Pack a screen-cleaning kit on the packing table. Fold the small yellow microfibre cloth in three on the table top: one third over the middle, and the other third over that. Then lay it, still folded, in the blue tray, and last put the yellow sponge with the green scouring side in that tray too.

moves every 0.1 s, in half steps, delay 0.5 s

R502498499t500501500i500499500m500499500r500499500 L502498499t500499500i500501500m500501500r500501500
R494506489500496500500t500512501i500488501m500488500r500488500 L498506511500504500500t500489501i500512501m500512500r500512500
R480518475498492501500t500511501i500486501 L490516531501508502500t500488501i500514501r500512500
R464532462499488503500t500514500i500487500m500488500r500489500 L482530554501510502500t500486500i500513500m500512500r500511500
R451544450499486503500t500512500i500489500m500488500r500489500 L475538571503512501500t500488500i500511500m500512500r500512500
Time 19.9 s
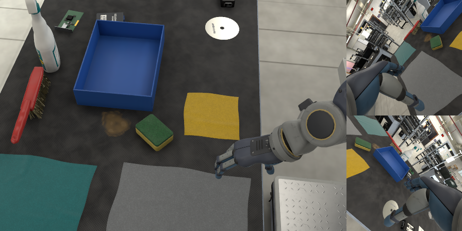C554 R563671488500600500401500511081t513490603i518589604m503590605r489590602e628566448 L538675348500600500599500489081t513510603i518411604m503411605r489410602e613565355

R444550442498486501500t500513500i500488500m500488500r500488500 L471544583503514501500t500487500i500512500m500512500r500512500
R442552436499486503500t500513500i500488500m500488500r500488500 L468546587501512502500t500487500i500512500m500512500r500512500
R441552434499486503500t500501500i500499500m500498500r500493500 L469548588501512502500t500498500i500501500m500502500r500507500e440536574
R439554435499486503500t501512498i500494499m500497499r500494500 L470548590503512501500t501488498i500506499m500503499r500506500e446542584
R439554435499488503500t500503500i500496500m500495500r500495500 L470548590503512501500t500497500i500504500m500505500r500505500e452546589
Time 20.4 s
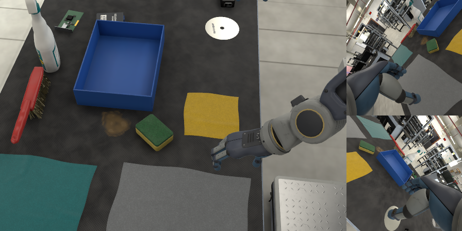C554 R555678481499600499400499503055t513506604i518572605m503574605r490575602e622569453 L534682359500600501598500482055t513494604i518428605m503426605r489425602e604568358

R440554437499488503500t500503500i500496500m500495500 L469548588501512502500t500497500i500504500m500505500r500503500e458550582
R439554435499486503500t500500501m500496500 L469548588501512502500t500502500i500499500m500502500e464554582
R439554435499486503500t501513497i500493498m500497499e416546463 L469548588503512503500t501486497i500508498m500503499e469556578
R441556439501488502500t500501500i500499500m500499500e413550449 L470550586503512503500t500499500i500501500m500501500
R443562440501488502500i500502500e417556450 L471556581501512502500t500491498i500506499m500504499
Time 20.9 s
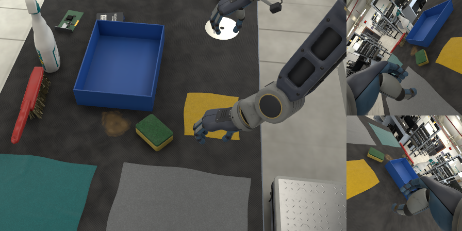C554 R538693463498600497401498490029t513520604i518560605m503563605r490561602e604578458 L525695384499600503596501471029t513480604i518440605m503437605r490439602e589578378

R454572451498490501500i500504501e421564449 L475568569501510502500t499506502i500496501m500500501
R467580463498494501500e425572443 L482578554
R481576477e439568450 L490576531e468570535
R494564489t500499500e454558457 L497564514t500503500e470556518
R501540497e471540468 L501542502e478536504
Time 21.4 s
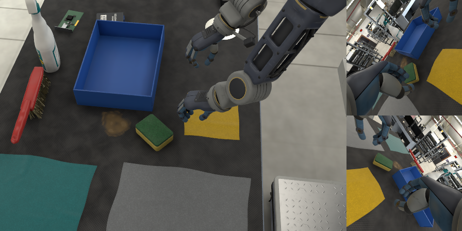C554 R522708448497600497402497479021t513524604i518556605m503559605r490559602e586588451 L517708406498600504592503461020t513475603i518444605m503441605r490440602e582590394

R502514499 L502516499500502500500e489516500
L502500499
R502498499
hold
hold
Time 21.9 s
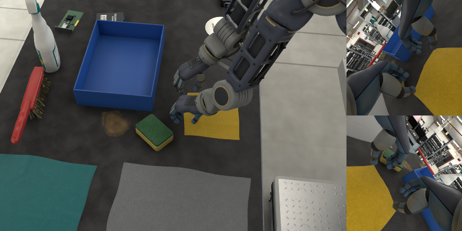C554 R516728441498600495403497475027t513520604i518559605m503559605r490559602e568605438 L514728416498600504591504458027t512480605i518441605m503441606r490440602e573608405

hold
R504496499 L504496499
hold
hold
hold
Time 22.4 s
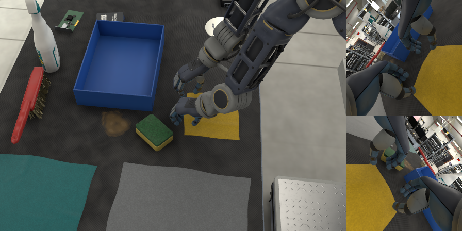C554 R515729441497600496403496475027t513520604i518559605m503559605r490559602e567608436 L514729416498600504590504457027t512480604i518441605m503441606r490440602e572610405

Le495498491
Le490496480
Le488494474
R502508499500498500500 L502506499
R500522500 L500522500500498500500
R498532501501498502500 L500532500
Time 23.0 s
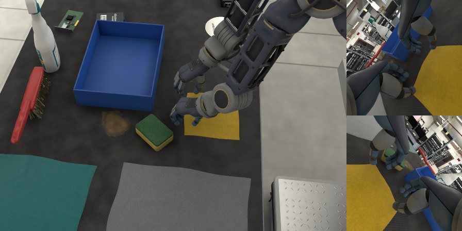C554 R516728441497600496403496475027t513520604i518559605m503559605r490559602e567607436 L514728416498600504590504457027t512480604i518441605m503441606r490440602e572610405

R500528500 L502528499503498501500
R502518499e488520490 L502516499e489516500
Re494508489 L502506499500500500500e492506496
Le497502497
hold
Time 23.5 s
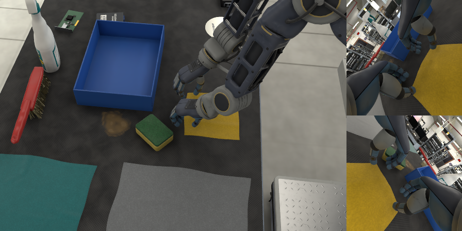C554 R516731441497600495403496474027t513520604i518559605m503559605r490559602e566610436 L514731416498600504591503458027t512480604i518441605m503441606r490440602e570611403

hold
R502498499 L502498499
R502502499 L502502499
R502504499
R502504499 L502502499
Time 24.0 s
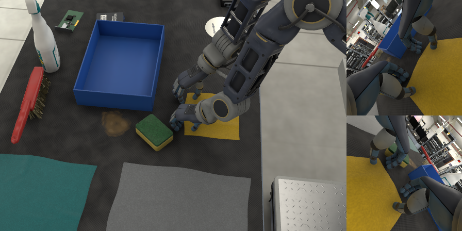C554 R515735441497600496404496474027t513520604i518559605m503559605r490559602e563614434 L514735416498600505591504458027t512480604i518441605m503441606r490440602e568615404

L502502499
R502506499i500499500m500499500r500498500 L502504499t500499500i500501500m500502500r500502500
Rt500504500i500495500m500495500r500494500 Lt500495500i500505500m500506500r500505500
Lt500495500r500505500
R502504499i500495500m500495500r500494500 Li500505500m500506499r500505500
Rt500504500i500495500m500495500r500494500 Lt500496500i500505500m500506499r500505500
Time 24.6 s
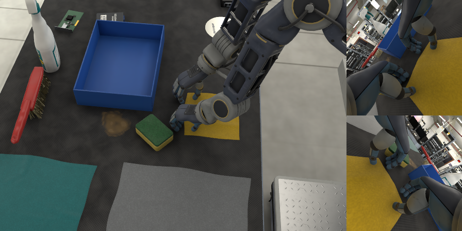C554 R515736441497600496404496474028t513519604i518559605m503559605r490559602e563614434 L514736416498600505591504458027t512480604i518441605m503441606r490440602e568615404

Rt500504500i500495500m500495500r500494500 Lt500496500i500505500m500505500r500505500
Rt500499500i500495500m500495500r500494500 Lt500496500i500505500m500505500r500506500
R504504499i500494500m500495500r500494500 Lt500495500i500505500m500505500r500506500
Ri500494500m500495500r500494500 Lt500495500i500506500m500505500r500506500
Ri500494500m500495500r500494499 Lt500495500i500506500m500505500r500506500
Ri500494499m500495500r500494499 Lt500495500i500506499m500505500r500506500
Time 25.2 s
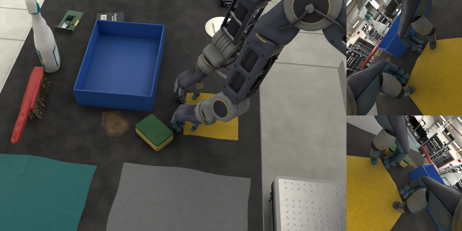C554 R515736441497600496404496474019t513521604i518553605m503553605r490551602e563614434 L514736416498600505591504458017t512477604i518447605m503449605r490447602e568615404

Ri500493499m500495500 Lt500495500i500507498m500505500r500506500
R504506499i500494498m500494499r500498500 Lt500494500m500505500
Rt500504500i500499499m500499499 Lt500493499
Rt501509499i499497499m500498499 Lt500496499i500499501m500502499
Rt501514498i499497499m500498499 Lt501491497i499502499m500504498
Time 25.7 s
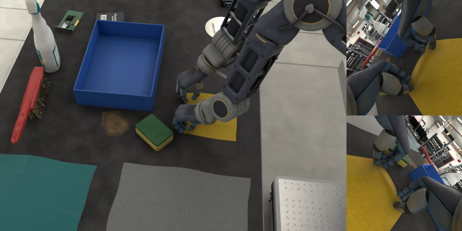C554 R515736441497600496404496474011t513522604i518545606m503545605r489542602e563614434 L514736416498600505591504458004t512472605i518455606m503456605r489456603e568615404

R502504499t501513497i500497498m500497499 Lt501487495i499505498m501505497
Ri500497499 Lt501485495i499506498m501506497
R502504499t501508498i500496498m501497499
hold
Rt501509498m500496499
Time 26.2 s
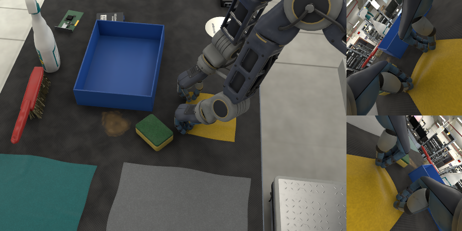C554 R515736441497600496404496474002t513524604i517537604m503540605r489538602e563614434 L514736416498600505591504458000t512469605i518460605m503460606r489462603e568615404

hold
hold
R504502500t501510497 L504502499
R509492501 L508492499501500502500e500492496
R513480500501500502500 L512480498e507482495
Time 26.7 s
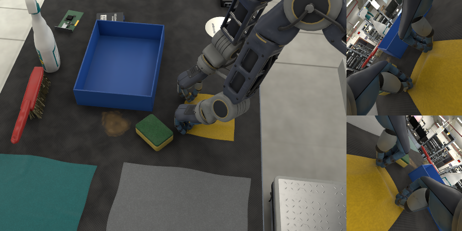C554 R515736441497600496404496474000t513529603i518536603m504539605r489538602e563615434 L514736416498600505591504458000t513467605i517461604m503460606r489462603e568615404

R502498499500500500500 L502498499500500500500
hold
hold
hold
hold
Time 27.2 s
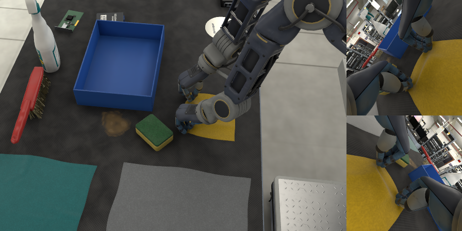C554 R516735441497600496404496474000t513530604i519537604m503538605r489538602e563614434 L514735416497600505591505458000t513467605i517461605m503460606r489462603e568615403

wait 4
R506486500501494502500 L506486498501506502500e504492500
R511474500501488502500 L512474498501512502500e511484502
R515472501501488502500 L516474496501512502500e515480507
R519478499499490503500 L518480496501510502500
R522484500500490504500 L520484497500510504500
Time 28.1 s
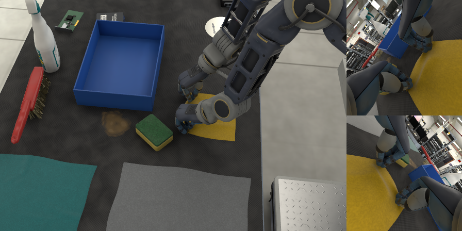C554 R516735441497600496404496474000t513531604i519537604m502538605r489538602e563614434 L514735416498600505591504458000t513467605i517460605m503460606r489462603e568615403

R524488502500492504500 L522486496500510504500
R525492499500492504500 L526492495501508504500
R525494499500492504500 L526496495501508504500
R525500499500492504500 L525500497501508504500
R525504497500490504500 L523502498501508504500e497502497
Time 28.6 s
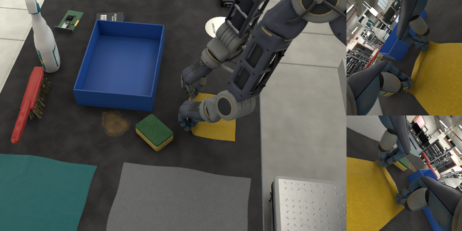C554 R519730441495600495406494465000t513531604i519537604m502538605r489538602e566609436 L517730415496600506586506450000t513466605i517460605m503460606r489462603e572610405

R521508499499492503500 L523508498501508504500e492506496
R519512499499492503500 L518512497501508504500e492512501
R516516498499492503500 L516518498501508502500e489518498
R513520500501494502500e487524494 L514520497501506502500e484518491
R509514501501496502500t500506498i499498499m501501499r500503501e486522486 L509514496501504502500t501492497i500502499m500501498r500497500e485512489
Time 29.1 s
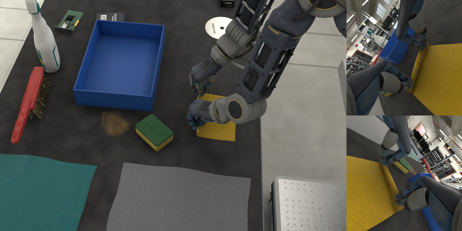C554 R525729441491599495410490458000t513531604i519537604m502538605r489538602e566608437 L523729414493599507582510443000t513466605i517460605m503460606r489462603e573609405

R507508502t499500500i500507501m500508500r500510501e491514486 L507508495t500501499i500494500m500494499r500494499e489506487
R508504504t499496501i499513502m500511500r499512500e493510486 L507504495t500506500i500489501m500489499r500487500e490502485
R507500502t500495501m501512500r500509500e495508487 L507500495t500508500i500487501m500489499r500489500e493498486
R507498502i499508501r500506500e497504493 L506498498i500493500m500493500r500492500e495498491
R504494500m500503500 L504494499
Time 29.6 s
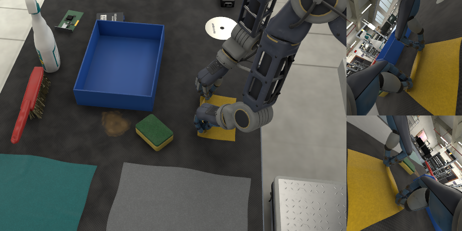C554 R529733441489599494413488452000t513531604i519537604m503538605r489538602e564613437 L527733414491599508578513438000t513466605i517460605m503460606r489462603e569613404

R502480499 L502478499
R499464498 L498464501e519470499
R494454502 L495454498e523464498
R493456505 L494456496e521466499
R497472503 L497472497
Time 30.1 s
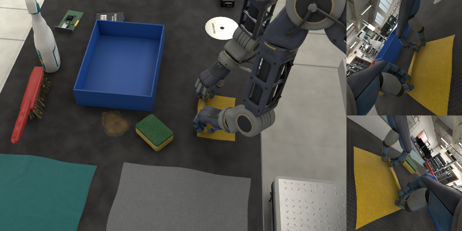C554 R530734442489599494414487451011t512527604i518550606m504551605r489551603e563615435 L529734413491599508577513438012t513472604i518447606m503448605r489449602e568613401

R501490502
L501498497
hold
hold
hold
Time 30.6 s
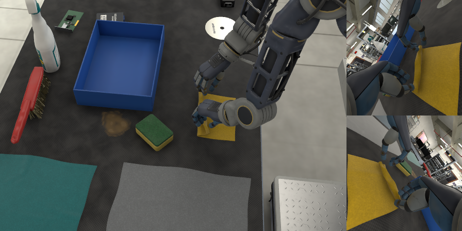C554 R529726442489599494414487451012t513527604i518551606m503552605r489552603e567607434 L527725413491599508577513438013t513473604i517448605m503448605r489448602e572605401

R505494507502474499500t500494500i500506499m500506500r500506500 L501496491500526500500t500507500i500493500m500493500r500493500e494506496
R507492512501450497500t500493500i500508499m500508500r500507500 L500492483497552499500e483506477
R508492516501442497500i500507500 L501492480497560497500
R510492515503440497500 L501492480497560497500
R515494511503440497500 L508494482497562499500
R520496507504440499500 L514496486497562499500
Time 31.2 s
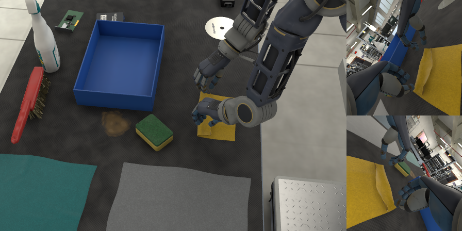C554 R529724442489599494413487451012t513527604i518551606m503552605r489552603e567606434 L527724412491599508577513438013t513473604i517448605m503448605r489448602e573604401

R524500502502440499500e487522494 L522500490497562499500
R526502496502440499500e486522486 L527502492496562500500e486514490
R528502494504440499500 L528502494496562500500e490514497
R529502493504442500500 L528502496497560499500e493518509
R527506488504442500500 L529504502498560501500e497520520
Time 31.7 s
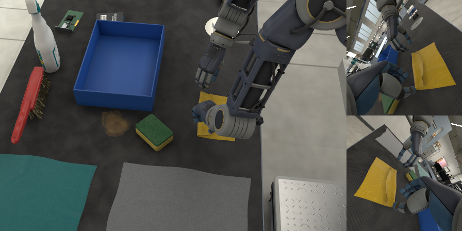C554 R532723446496600492454491411027t513520604i518559605m503559605r489559603e566610440 L528723408497600509529510405027t513480604i517441605m503441605r489441602e566607392

R523508481502440499500e494510483 L528506511496562501500
R522508479502440499500e500502500 L527510515496562501500
R523508481503442501500e504494511 L527508515496560501500
R521508481503442503500e504494509 L526508514496560501500
R517506483503440503500e504496509 L522506513499560503500
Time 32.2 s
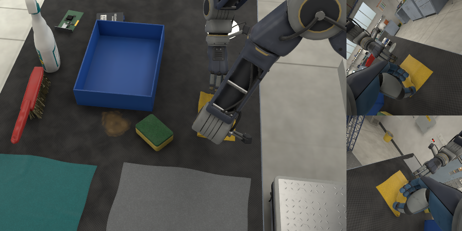C554 R538724445500600494504494400027t513520604i518559605m503560605r489559603e564613436 L534724406502600507477507403027t513480604i517441605m503441605r489441602e564610392

R516504485503440501500e502496512 L519506510499560503500e502510510
R515504488503442501500e502498512 L517504506499560503500e494502489
R513504489503442503500e502498510 L515502507499560503500e493498486
R513504489501444504500e503498507 L514504508499556503500e494500489
R508500493501464502500e501500504 L508502505499536503500e495502493
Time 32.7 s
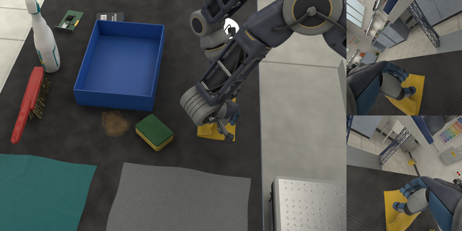C554 R544726440502600497557497418027t513520604i518559605m503560605r489559603e563613436 L541726409503600502427503432027t513480604i517441605m503441605r489441602e566615400

hold
hold
hold
R504516500499500498500e494518513 L504514499499500498500e488514492
R504532500499500496500e488534526 L506530498500500496500e478528482
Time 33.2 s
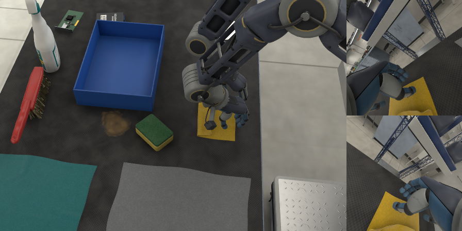C554 R548728437500600499593500463027t513520604i518559605m503560605r489559603e564612439 L545728412501600501401501485027t513480604i517441605m503441605r489441602e565616399

R504532500499502496500e488534526 L504532499e479528484
R504522500e492526518 L504524500e485522489
R504512500e495516508 L504514500
Re497508503
R502498499500500500500
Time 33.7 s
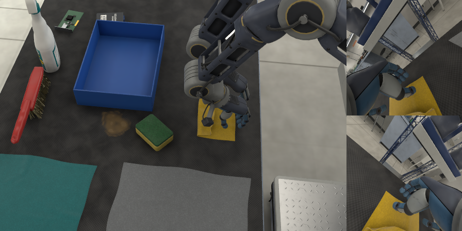C554 R548729437500600500594500465027t513520604i518559605m503560605r489559603e564614440 L546729412501600500401501487027t513480604i517441605m503441605r489441602e564617399

hold
hold
R502500499 L502500499
R502504499 L502504499
R502506499 L502506499
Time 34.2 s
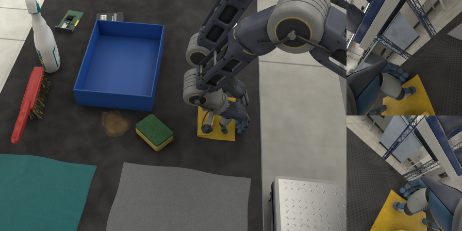C554 R548735437502600499594498465027t513520604i518559605m503560605r489559603e562619444 L546735412502600500401502487027t513480604i517441605m503441605r489441602e561621396

R502506499 L502504499
L502506499
R504504499t500504501i500494500m500496501r500494500 Lt499496501i500504500m500505500r500505500
L502504499
Rt500504500i500494500m500495500r500494499 L504504499i500504500m500505500r500505500
Rt500506500i500494500m500494500r500493499 Lt499495500i500504500m500505500r500505500
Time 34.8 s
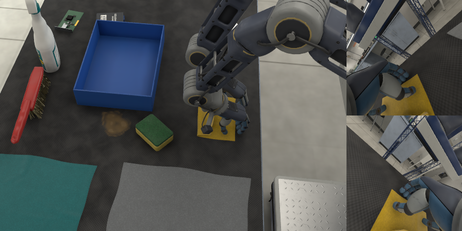C554 R548736437502600499594498465026t513521604i518559605m503560605r489559603e562619444 L546736412502600500401502487027t513480604i517441605m503441605r489441602e561622396

Rt500507500i500494500m500494500 Lt500494500i500504500m500505500r500505500
Rt500501500i500494500m500494500r500495500 L504504500i500504500m500505500r500505500
Ri500494499m500494499r500495500 Lt500499499i500505500m500505500r500505500
R504504500i500494499m500494499r500495500 Li500505500m500505500r500505500
Ri500494500m500494500r500495500 Li500505500m500505500r500505500
R504504499m501495500r501495500 Li500505500m500505500r500505500
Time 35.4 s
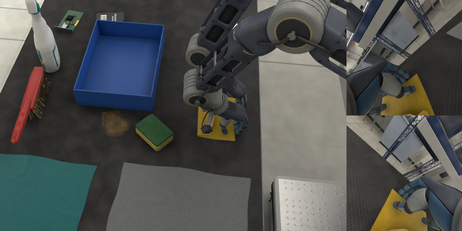C554 R548735437502600499594498465016t513523605i518551606m503553606r489550602e562619444 L546736412501600500401501487018t513477605i517446605m503448605r489448602e561622396

Ri500496499m501495500r501495500 Li500505500m500505500r500505500
R504506499t500503500i500498500m500498500 Li500505499m500505500r500505500
Rt500508498i500498499m500499499 Li500506499m500505500r500504500
Rt501513497i499496499m500498499 L501504497
R504504499t501514496i499495498m500497498 Li500503499
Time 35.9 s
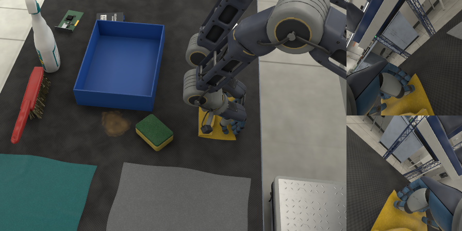C554 R548736437502600499594498465008t512524605i518543605m503545605r489544602e562619444 L546736412502600500401502487010t513476604i517453605m503455605r489455602e561622396

Lt500495500i500501500
Lt501491498i500502499m501502499
R503504501 Lt501487497i499504499m501503499
Li499504498
L503504497m500503499
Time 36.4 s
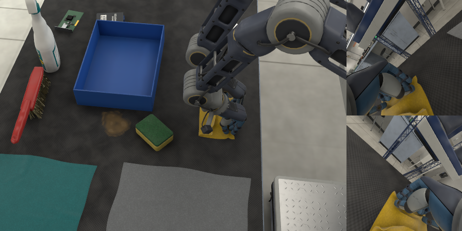C554 R548736437502600499594498465000t512527604i518539604m503541605r490539602e562619444 L546736412502600500401502487003t513476604i518460605m503462605r489461602e561622396

Lt501491497i500504498
hold
hold
R498492501501500497500e502504510 L497492497499500498500e494500489
R494480502500500496500e505500519 L490480497499500496500e492496478
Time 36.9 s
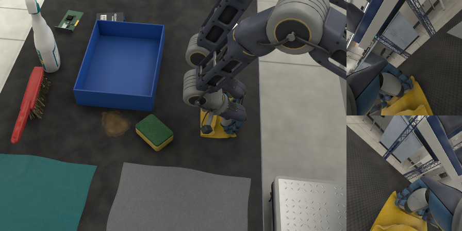C554 R548736437502600499594498465000t512528604i517539604m503541605r490538602e562620444 L546736412502600501401502487000t513470603i517462604m504463605r489462602e561622396

R488476502500500494500e504502518 L485474499499498496500e489498476
R482478504500500494500e501508515 L483476500500500494500e490504480
R478482504500500494500e498516518 L478482500499500492500e487514482
R476486505499500492500e497524520 L477486500499500492500e486522486
R474492505499500492500t502511497e494532517 L475490501499500492500t501490498
R474496505499500492500e491536510 L475494501499500492500
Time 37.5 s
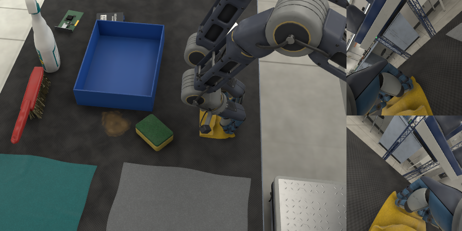C554 R547733438504600499593496465000t512529604i517540605m503540604r490538602e563620447 L545733412504600500401504487000t513470603i517464603m503464605r489462602e559621393

R485498501i500494498 L483498500t501490497i499504498
Rm501497499
L502498499500500500500t502490497
R502498499t501511497i499493497m500496499
Rm500496499
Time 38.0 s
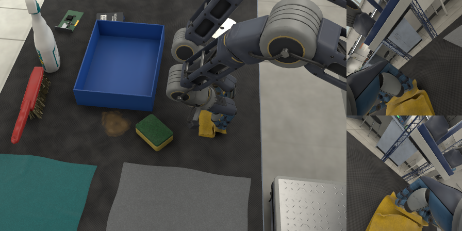C554 R541730439511599499593490465000t512529604i517540605m503540604r490538602e562624451 L539730412511599499401510487000t512470603i517464603m504465604r489462602e557625390

R504498499i498492497 L504498500m500501499
R514498497501500504500t501512496 L513498500501500504500t501498499i501498500m500493501r499493501
R522500496500500506500 L521500499500500506500t500507501i501487502m499483502r499483502
R526502495501500508500 L527500498501500508500t500512501i501483502m500482501r500479501
R526504495501500508500e513482517 L528502500501500508500i500483501m500484500r500487499e505476492
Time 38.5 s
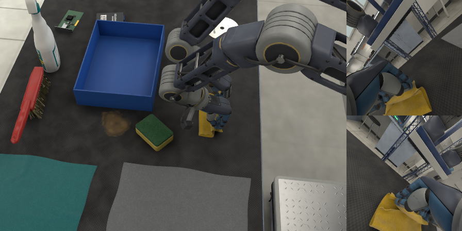C554 R539730439513599498593487465000t513530604i518540605m504540605r490538602e562627451 L537729412513599499402513487000t512468604i517461604m503464605r489462602e556628390

R526508496501500508500e511490524 L527506498501500508500t500507500r501493498e502482489
R525512497500500506500e509494518 L523508498500500506500r501498499e501488491
R519514495500500504500 L520510501500500506500
R515514494500500504500 L515510501
R512512498 L513508500501500502500
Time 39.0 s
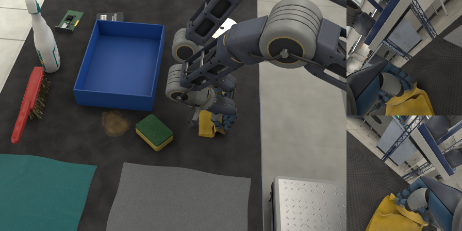C554 R543730438509600499593491465000t512530604i517540605m503539605r490538602e563623452 L540730412509600500401509487011t512473604i518451606m503450606r488447604e557624390

R506508500 L508506499
hold
R502500499501500502500
hold
hold
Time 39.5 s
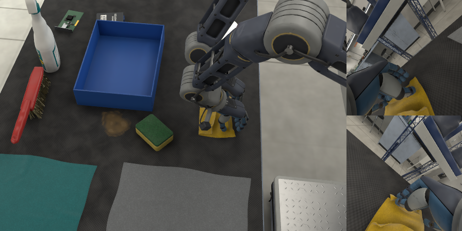C554 R548734437503600499594497465000t512530604i517540605m503539605r490538602e565621456 L545733412503600500401503487027t512480604i517440606m503441606r490440602e558620388

hold
L498502501
L494504502
L494506502501502502500
L498508501
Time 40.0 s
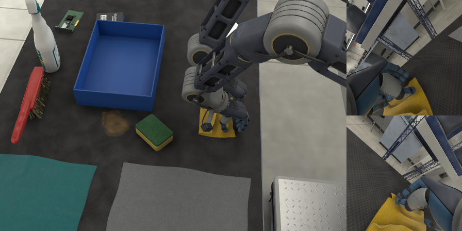C554 R548735437502600499594498465000t512530604i517540605m503539605r490538602e565621456 L546733412503600500401503487027t512480604i517440606m503441606r490440602e558620388

hold
hold
hold
L502500499
L502502499
L502504499
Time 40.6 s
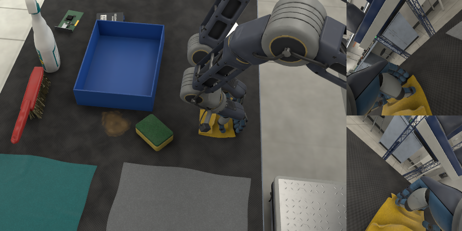C554 R548735437502600499594498465000t512530604i517540605m503539605r490538602e565621456 L545735413502600500401502488027t512480604i517440606m503441606r490440602e557622389

L502506499
L502508499
hold
L502506499t500497501i500507500m500506500r500505500
hold
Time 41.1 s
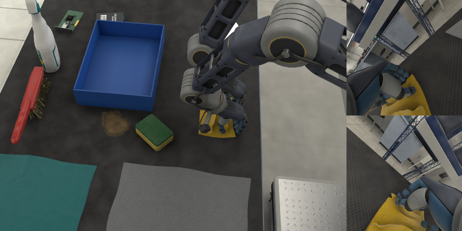C554 R548735437502600499594498465000t512530604i517540605m503539605r490538602e565621456 L545736413502600500401502488026t513479604i517440606m503441606r490440602e557623389

Lt500496500i500508499m500506499r500506500
L504506500t500495499i500508499m500506499r500506500
L506506500t500495500i500507500m500506500r500506500
Li500505500r500506500
Lt500501500i500506500m500505500r500506500
Li500506500m500506500r500506500
Li500506499r500506500
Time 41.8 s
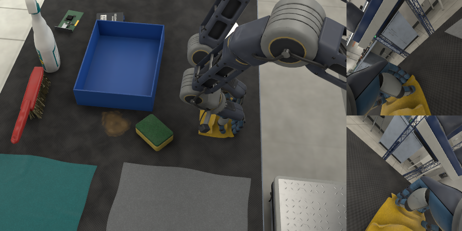C554 R548735437502600499594498465000t512530604i517540605m503539605r490538602e565622456 L544736413501600500401501487017t513477605i517448606m503447605r490446602e557623389

L504506499i500507498m500506500r500506500
L504506499t500499500i500503499r500505499
Lt500494499i500503499m501501499
Lt500489498i499505498m501501499
L504508499t501486497i499507497m501502498r500501500
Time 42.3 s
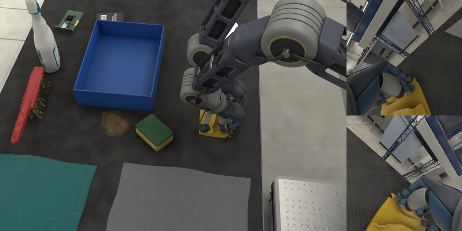C554 R548735437502600499594498465000t512530604i517540605m503539605r490538602e565622456 L545736413501600500401501488007t513477604i518458606m503457606r489457603e557623389

Lm500502499
hold
Lm500502499
Lt501489497
hold
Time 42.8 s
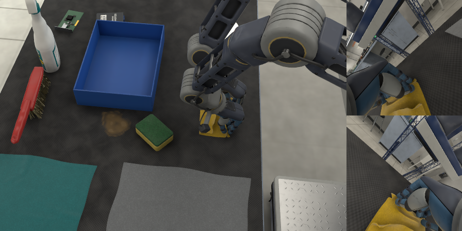C554 R548735437502600499594498465000t512530604i517540605m503539605r490538602e565622456 L544736413501600500401501488000t513473604i517462604m504460605r489461602e557623389

R500492500 L504500499500500496500m500502499
R494482502499500498500 L500488500
R489476504499500496500 L494480500500500496500t501489497
R487478505500500494500 L487476500500500494500m500502500
R482482504500500494500 L483480500500498494500i499507497
R479488506499500492500 L481484501499498492500t501489497
R476490505499500492500 L479488501499500492500m500502499
R476494505499500492500 L478494500499500492500
